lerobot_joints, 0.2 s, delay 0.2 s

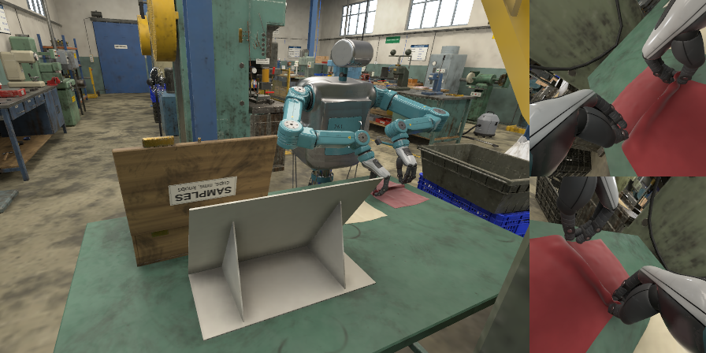R joints 77 37 -88 114 37 -69 64, 493 -84 14, 0 0 -100, 94 34 0, 0, tips 16 43 123, 21 55 125, 4 53 124. L joints 83 28 -91 116 36 -86 88, 482 62 41, 0 0 -100, -100 4 0, 1, tips 15 -39 124, 21 -55 126, 4 -54 126. Torso joints 280. Base. Camera 1268 -909 502, -85 37 -38, 39 92 2
{"right_j1.pos": 76.5, "right_j2.pos": 36.9, "right_j3.pos": -87.7, "right_j4.pos": 114.1, "right_j5.pos": 36.6, "right_j6.pos": -68.8, "right_j7.pos": 64.5, "right_grip.pos": 0, "right_thumb_x.pos": 15.7, "right_thumb_y.pos": 42.7, "right_thumb_z.pos": 122.7, "right_index_x.pos": 21.1, "right_index_y.pos": 55.5, "right_index_z.pos": 124.8, "right_middle_x.pos": 3.9, "right_middle_y.pos": 53.2, "right_middle_z.pos": 123.7, "left_j1.pos": 82.7, "left_j2.pos": 28.3, "left_j3.pos": -91.3, "left_j4.pos": 116.1, "left_j5.pos": 36.5, "left_j6.pos": -86.1, "left_j7.pos": 87.7, "left_grip.pos": 1, "left_thumb_x.pos": 14.8, "left_thumb_y.pos": -39.0, "left_thumb_z.pos": 124.4, "left_index_x.pos": 21.4, "left_index_y.pos": -55.3, "left_index_z.pos": 125.7, "left_middle_x.pos": 4.1, "left_middle_y.pos": -54.0, "left_middle_z.pos": 125.5, "t1.pos": 280.4, "forward.pos": 0.0, "left.pos": 0.0, "turn_left.pos": 0.0}

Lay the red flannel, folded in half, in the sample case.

{"right_j1.pos": 76.5, "right_j2.pos": 36.8, "right_j3.pos": -87.7, "right_j4.pos": 113.9, "right_j5.pos": 36.6, "right_j6.pos": -68.7, "right_j7.pos": 64.4, "right_grip.pos": 0, "right_thumb_x.pos": 18.1, "right_thumb_y.pos": 60.0, "right_thumb_z.pos": 114.5, "right_index_x.pos": 20.5, "right_index_y.pos": 42.0, "right_index_z.pos": 119.5, "right_middle_x.pos": 4.4, "right_middle_y.pos": 48.8, "right_middle_z.pos": 121.9, "left_j1.pos": 80.7, "left_j2.pos": 28.1, "left_j3.pos": -92.5, "left_j4.pos": 115.7, "left_j5.pos": 34.0, "left_j6.pos": -85.3, "left_j7.pos": 88.5, "left_grip.pos": 41, "left_thumb_x.pos": 14.7, "left_thumb_y.pos": -16.6, "left_thumb_z.pos": 124.3, "left_index_x.pos": 21.4, "left_index_y.pos": -77.1, "left_index_z.pos": 125.0, "left_middle_x.pos": 4.1, "left_middle_y.pos": -76.2, "left_middle_z.pos": 125.2, "t1.pos": 280.3, "forward.pos": 0.0, "left.pos": 0.0, "turn_left.pos": 0.0}
